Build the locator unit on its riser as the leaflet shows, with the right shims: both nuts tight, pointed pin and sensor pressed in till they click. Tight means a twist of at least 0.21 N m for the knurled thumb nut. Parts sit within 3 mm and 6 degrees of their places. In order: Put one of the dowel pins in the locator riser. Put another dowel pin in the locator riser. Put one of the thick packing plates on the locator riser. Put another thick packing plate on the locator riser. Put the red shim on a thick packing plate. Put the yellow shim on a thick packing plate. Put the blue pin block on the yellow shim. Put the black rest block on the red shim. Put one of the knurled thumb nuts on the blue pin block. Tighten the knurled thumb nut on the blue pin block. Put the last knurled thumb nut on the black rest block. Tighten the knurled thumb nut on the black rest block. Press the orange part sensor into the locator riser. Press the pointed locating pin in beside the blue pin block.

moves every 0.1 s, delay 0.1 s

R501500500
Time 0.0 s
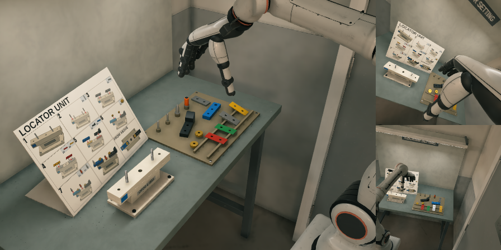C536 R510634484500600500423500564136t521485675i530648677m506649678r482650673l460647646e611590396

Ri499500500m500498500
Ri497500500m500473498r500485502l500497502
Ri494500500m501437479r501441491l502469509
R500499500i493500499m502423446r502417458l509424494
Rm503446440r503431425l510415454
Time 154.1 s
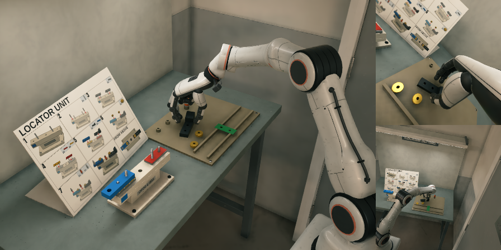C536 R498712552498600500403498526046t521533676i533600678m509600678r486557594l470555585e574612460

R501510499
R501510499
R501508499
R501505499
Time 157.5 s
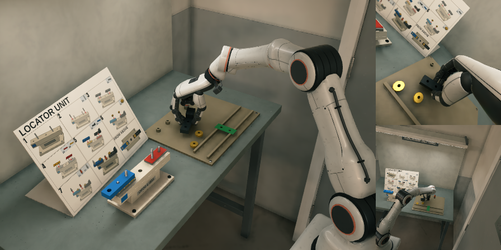C536 R498711551498600501403498526026t521543676i533589678m509590678r486558584l470558576e575611459

hold
Rr499501497l500501497
hold
R499487496500501500500r500502498
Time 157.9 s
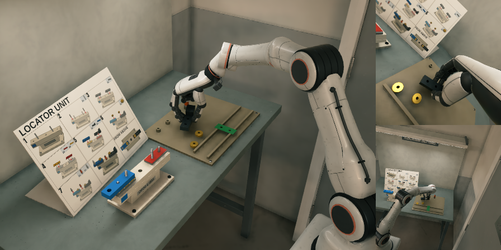C536 R498710552498600500403498526026t521543676i534589678m509590678r486559581l469559574e575611459

R497472490500503500500
R493461480500504500500
R489460469500505500500
R486467462500506500500
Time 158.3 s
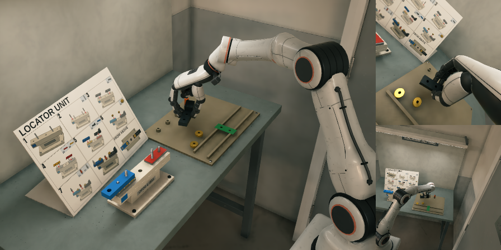C536 R497701547498600500404498529026t521543676i534589678m509590678r486560579l469559572e576607454

R484472458500506500500
R484477456500506499500
R483479453500506500500
R484483452500506500500
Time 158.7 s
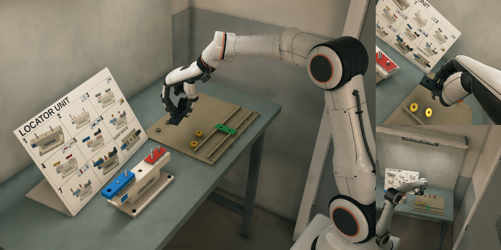C536 R490690530498600500408498538026t521543676i534589678m509590678r486560579l469559572e579598438

R484487451499506500500
R484490452499506500500
R483491454499506500500
R484493457499505500500
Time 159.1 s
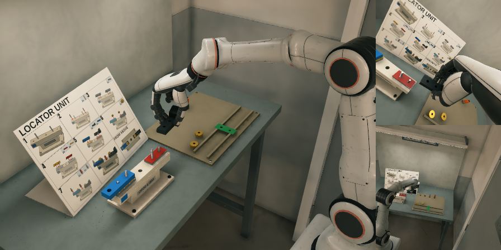C536 R483685509498600500412498547026t521543676i534589678m509590678r486560579l469559572e583592425

R486494462499505500500
R490498473
R494502483500502500500
R498504492
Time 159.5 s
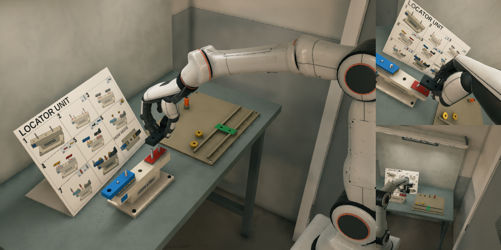C536 R476684492498600500416498554026t521543676i534589678m509590678r486560579l469559572e586591417

R500501497
hold
hold
hold
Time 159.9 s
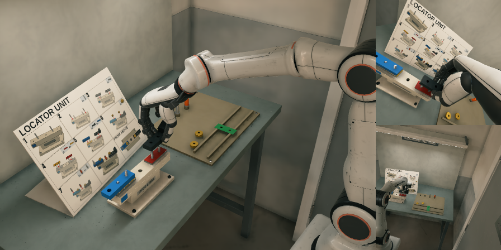C536 R475685491498600500416498554026t521543676i534589678m509590678r486560579l469559572e586591417

hold
hold
R502497500
hold
R502497500
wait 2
R501499499
R501502499
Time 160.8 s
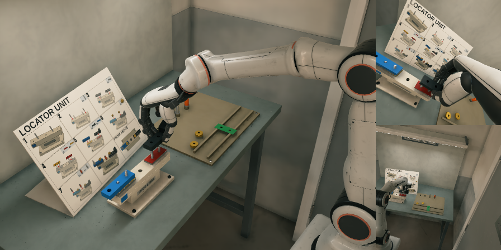C536 R475685491498600500416498554026t521543676i534589678m509590678r486560579l469559572e586591417

R501503499
R501501500
hold
hold
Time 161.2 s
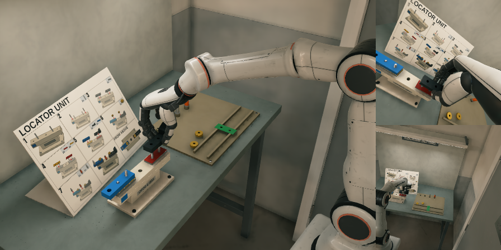C536 R475687491498600500416498554026t521543676i534589678m509590678r486560579l469559572e585591418

hold
R502498499
hold
R502499499
R501500500
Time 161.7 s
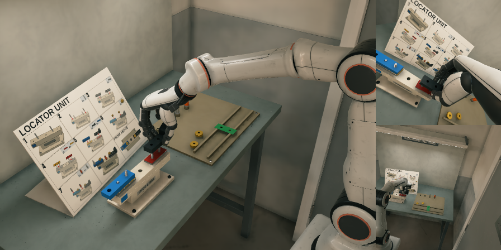C536 R476688491498600500416498554026t521543676i534589678m509590678r486560579l469559572e585591418

R501501499
R501501499
hold
hold
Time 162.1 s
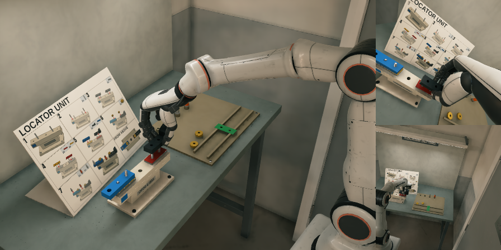C536 R475689491497600500416498554026t521543676i534589678m509590678r486560579l469559572e585591418

hold
R501497499
R501495499
R501493498503500498500t505534488r499501500
R501493497505500498500
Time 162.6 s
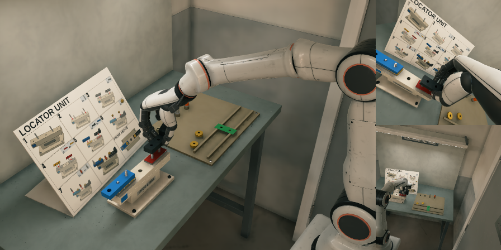C536 R475688491497600500416498554026t521543676i534589678m509590678r486560579l469559572e585591418

R501494497504500499500
R501496499502500499500
hold
hold
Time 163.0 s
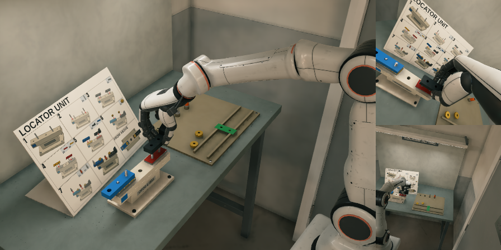C536 R476687490500600505416497555026t521542676i534589678m509589678r485561580l469559572e586591416

R501497501
R501496502
hold
hold
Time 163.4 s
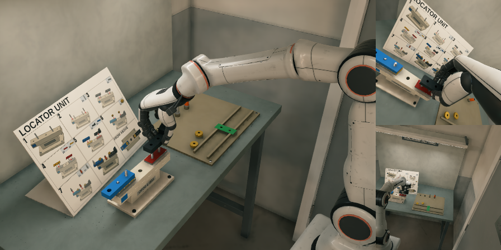C536 R475687491500600505416497554026t521542676i534589678m509589678r485561580l469559572e586591417

hold
R502498499
R502498498
R502499498
hold
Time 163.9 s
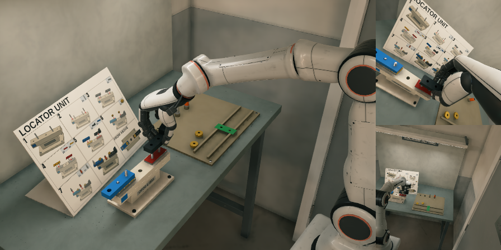C536 R475687491500600505416497554026t521542676i534589678m509589678r485561580l469559572e586591417

R501499500
hold
R501498500
R502498500
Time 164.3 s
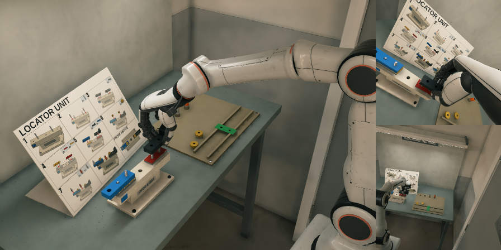C536 R475688491500600505416497554026t521542676i534589678m509589678r485561580l469559572e586591417

hold
hold
hold
R501500499
R501502499
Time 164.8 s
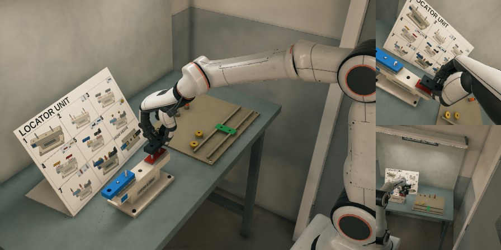C536 R476688491500600505416497554026t522542676i534589678m509589678r485561580l469559572e586591417

hold
hold
hold
R501499499
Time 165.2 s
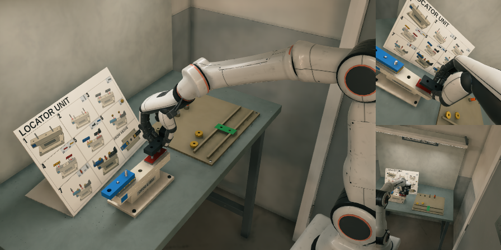C536 R476689491500600505416497554026t522542676i534589678m509589678r485561580l469559572e585591417

R501500499500499500500t503534487i497481493
R501501499
R501501499500499500500
R502501499
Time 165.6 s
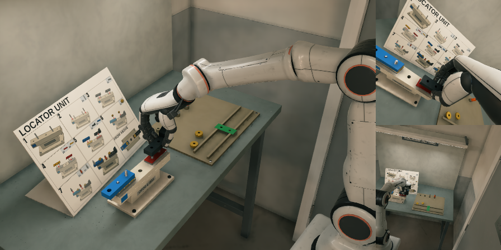C536 R475690491500600505416497554026t521542676i534589678m509589678r485561580l469559572e585591417

R502501499
hold
R501499499
hold
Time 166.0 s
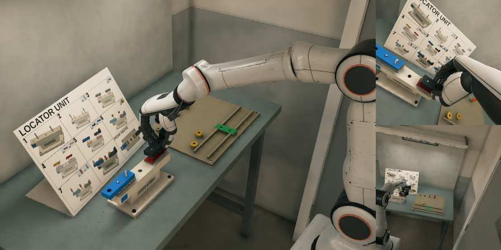C536 R475691491500600505416497553026t521543676i534589678m509590678r485561580l469559572e585591417

hold
R501501499
R501504499
R501506499
R501505499
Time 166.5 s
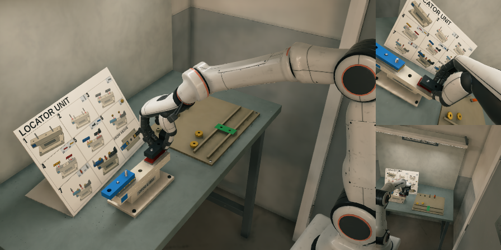C536 R475693491500600505415497553026t521542676i534589678m509590678r485561580l469559572e584591418

R502503499
R502501499
hold
hold
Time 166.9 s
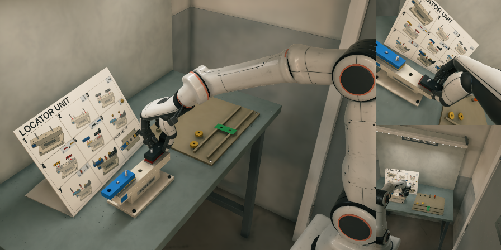C536 R476695491500600505416497554026t521543676i534589678m509590678r485561580l469559572e584591418

R501498499
hold
hold
R501499499
R501500499
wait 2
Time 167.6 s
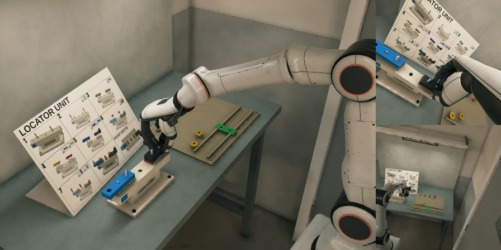C536 R475696491500600505416497554026t521543676i534589678m509590678r485561580l469559572e583591419

hold
R501499499t501517495i498490497m500491496
Rt499500500i500499500m500499500
Rt500499500i500501500m500501500
Rt500499500i500502500m500502500
R502499499t500499500i500502500m500502500
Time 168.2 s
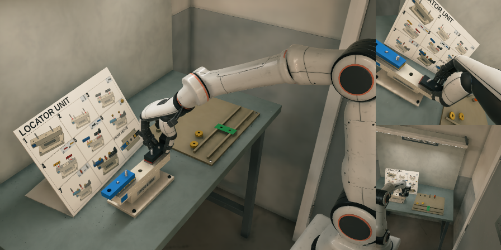C536 R475696491500600505416497553030t521540676i533591678m509592678r485561580l469559572e583591419

Rt500498500i500502500m500502500
Rt500492500i500509500m500508500r500499502l501498503
Rt500493500i500508500r500497509l501496505
Ri500505500r500499507l500499506
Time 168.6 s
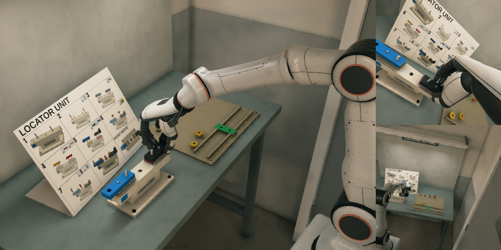C536 R476696491500600505415497553041t521535676i533597678m509597678r485560581l469558574e583591418

Rt501499500r500499504l500499504
R501495500r500500503
R501489500l501500502
R501480500r500500503l501500502
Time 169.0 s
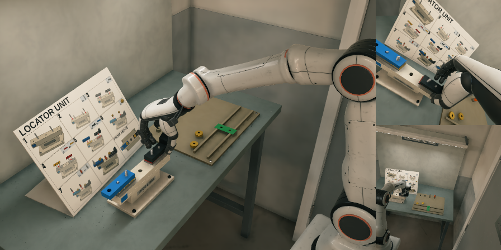C536 R476694491500600505415497553046t521533676i533600678m509600678r486558589l469556580e584591418

R501473500r500500503l501500502
R502477500r500500503l500500502
R502488500l500500502
R501497500r500499502l501500502
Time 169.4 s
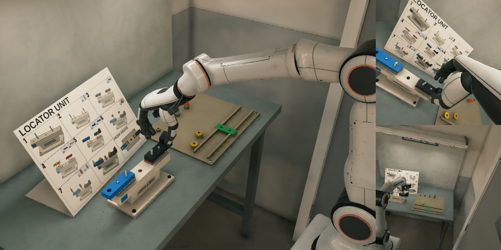C536 R476686491500600505415497553046t521533676i533600678m509600678r486558592l469556582e586591416

hold
Rl501499502
hold
R502498501500499500500t500502501i500498500m500499500
R508492509500495500500t500503500m500497499l500500499
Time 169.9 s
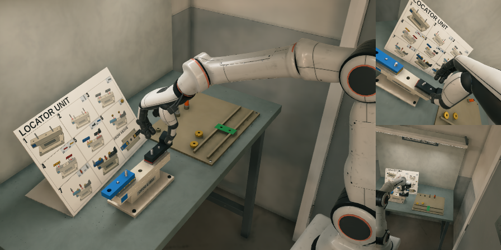C536 R476686491500600505415497553046t521533676i533600678m509600678r486557594l470555585e586591416

R515486519500491500500t500501500i500499500m500499500l500501500
R519487526499488501500
R520493528499486500500
R521498531499485500500l501500500
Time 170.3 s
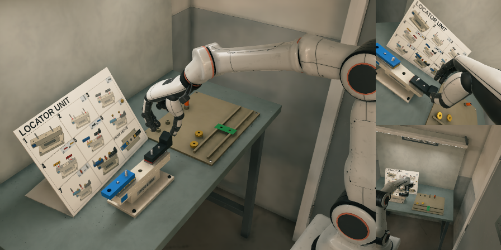C536 R481682498499600505410497543043t522534677i533598678m509599678r486557594l470556585e587591418

R522499532499483500500
R524503534498482500500
R523506533498483500500
R523510532499483500500
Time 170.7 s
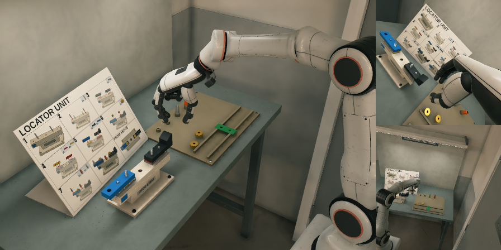C536 R490682511499600503402498519043t522534676i533599678m509599678r486557594l470556585e584593428

R524512531499483499500
R523516530499483499500
R521520529499483499500
R518525526499483499500
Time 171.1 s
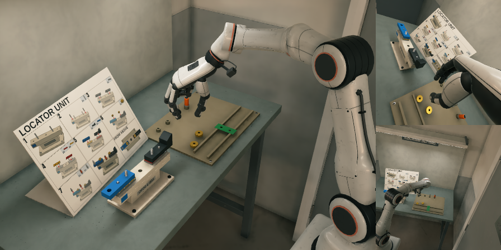C536 R499687525498600502400498493044t522534676i533599678m509599678r486557594l470556585e581599443

R516528522499483499500
R514532519500483498500
R512534516500483498500
R508533510499485499500
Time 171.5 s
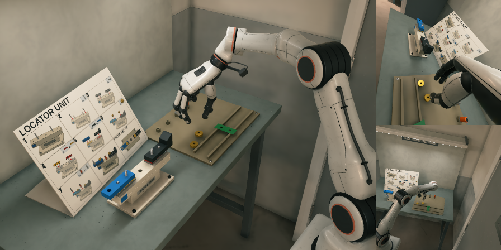C536 R506701536499600501407499464044t522534676i533599678m509599678r486557594l470556585e576613462

R505530506499488499500
R503519502500493499500
R501507500
hold
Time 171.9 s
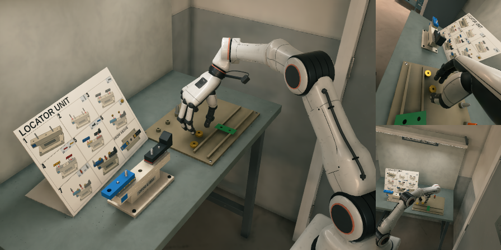C536 R508712539500600499414500450044t522534676i533599678m509599678r486557594l470556585e574620468

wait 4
R500499499
hold
hold
R500503498
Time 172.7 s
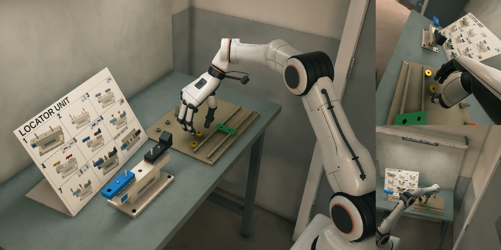C536 R508712539500600500413500450044t522534676i533599678m509599678r486557594l470556585e574620468

R500508498
R501511499500500501500
R501510499
R501508499
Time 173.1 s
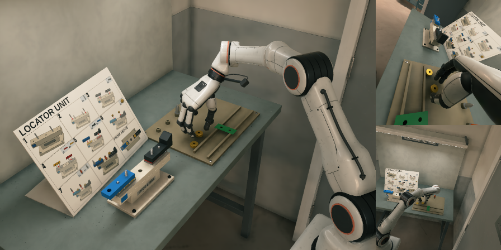C536 R508716539500600499413500450044t522534676i533599678m509599678r486557594l470556585e574621469

R500505499
R500502499
hold
R501499499
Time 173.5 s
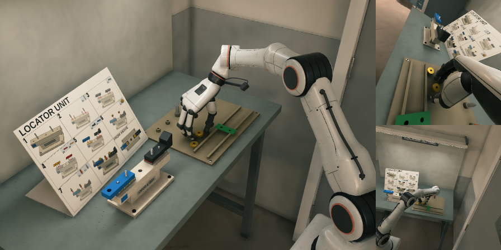C536 R508718539500600499413499450044t522534676i533599678m509599678r486557594l470556585e573621469

hold
Rt500502500i500497500m500496500
Rt500505500i500495500m500494500
Ri500495500m500494500
Rt500504500i500495500m500494500
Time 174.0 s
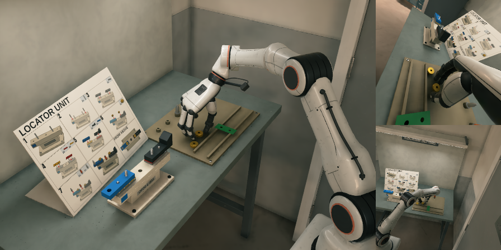C536 R508718539500600500413499450036t522537676i533595678m509594678r486557594l470556585e573621469

Rt500504500i500495500m500494500
Ri500495500m500494500
Rt500504500i500495500m500494500
Rt499500500i500495500m500494500
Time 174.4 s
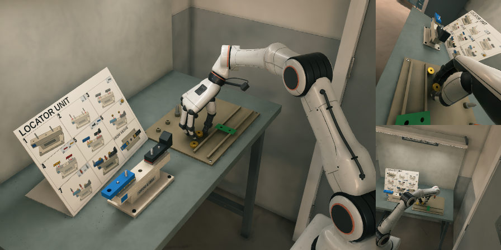C536 R508718539500600500413499450025t522541677i533588678m509587679r486557594l470556585e573621469

Ri500494500m500499499
Ri500494500
Ri500494500m500501499
R500497499t501507499i500498499m500495499
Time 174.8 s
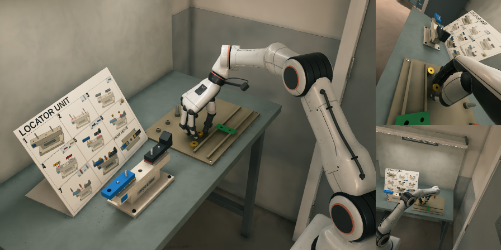C536 R508718539500600500413499450024t521539677i534583679m509586678r486557594l470556585e573621469

R500494500t502517496i499494497m500491497r500500496l500500497
R501490499t502521494i498493496m500490496l501500496
R501487499r500500496
R501484499t501519495i498491497m499490496r500500496l501501496
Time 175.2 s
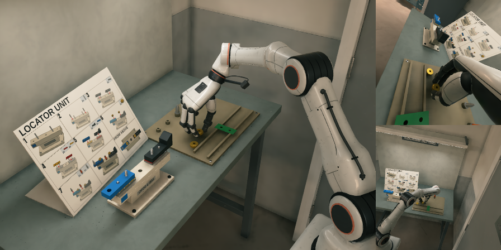C536 R508714538500600500413499450020t522543676i534583678m509585678r486557590l470556581e574620468

R501483500t501518495r500500496
R500488499r500501496l500501497
Rr500501496l500501497
Rt501520495i498489497m500489496r500501496l500501497
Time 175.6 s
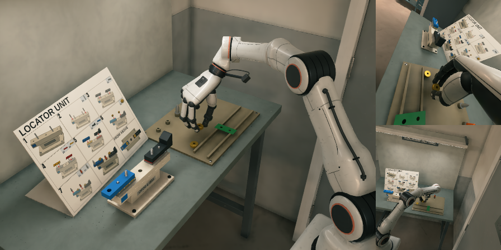C536 R508710539500600500413499450020t522542676i534583678m509584678r486558585l470557577e574619467

Rt501523493i498488496m500488495r500501496l500501497
R501496499t502525492i497487495m499487494l500501497
R498481495500502500500t502526492m499487494r499502498
R494465489500504500500r499502498l500501498
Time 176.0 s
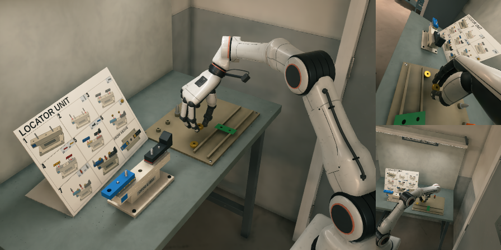C536 R508709538500600499413500451019t522542676i534582678m508584678r486558581l469559573e574619467

R488457480501505500500i498488496
R482460472500507500500
R477464466500507500500
R474469464500507500500
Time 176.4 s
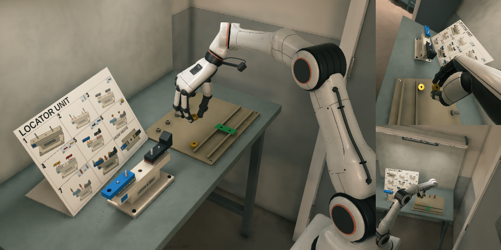C536 R500690527500600500408500460019t522542676i534582678m509584678r486560580l469560572e576607454

R472474461500508500500
R472479459499508500500
R472483457500507500500
R472486456500507501500
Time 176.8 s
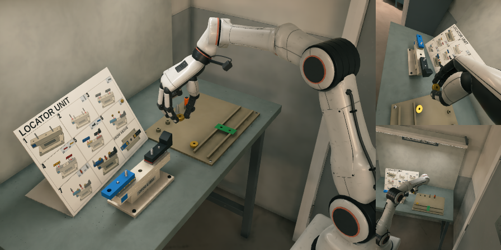C536 R489682512501600500405500470019t522543676i534582678m509584678r486560580l469560572e576601444

R473490456500507501500
R473492457500507501500
R471494456500508501500
R470496456500508501500
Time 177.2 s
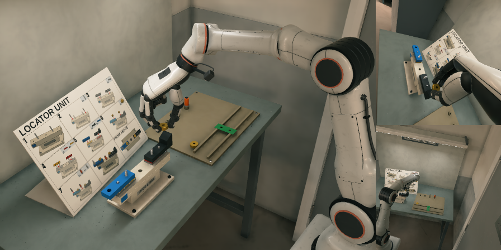C536 R475678491501600500402501482019t522543676i534582678m509584678r486560580l469560572e578595429

R470498455500507501500
R470499455500507501500
R471503455500507501500
R473506457500507501500
